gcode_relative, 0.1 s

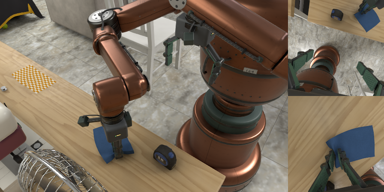R 674 -171 772, -1 -2 -100, -54 -84 2, 14. L 425 -75 984, 0 0 -100, 0 -100 0, 138. Camera 971 173 1466, -56 -43 -71, -61 80 -1

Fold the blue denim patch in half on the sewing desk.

G4 P0
